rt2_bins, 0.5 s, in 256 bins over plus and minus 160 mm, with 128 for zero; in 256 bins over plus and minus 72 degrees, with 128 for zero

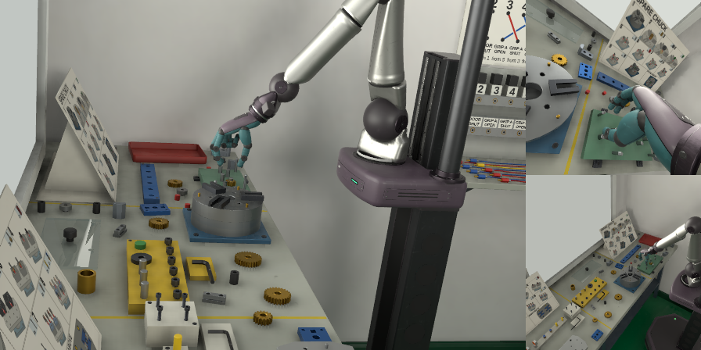R 449 -51 123, 0 0 -100, 95 -32 0, 36, tips 15 21 124, 24 73 125, 6 73 125, -10 40 64, -21 39 59. Base. Camera 830 1627 631, -26 -92 -30, -97 23 11

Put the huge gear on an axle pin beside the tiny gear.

0 132 205 132 128 127 139 130 128 123 128 128 133 128 128 133 128 128 128 129 128 128 128 128 128 128
